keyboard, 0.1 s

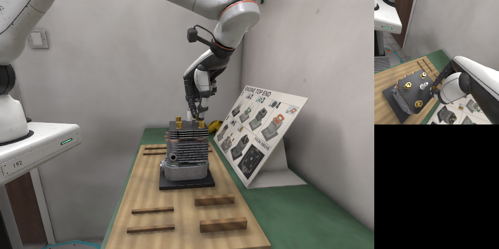R 32 136 602, -1 100 -1, -48 1 88, 0, tips 21 50 177, 23 80 177, 9 63 92, -14 59 81, -30 59 74. Base. Camera 1144, 0 28 96, 100 1 0

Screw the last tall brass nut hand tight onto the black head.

> e11
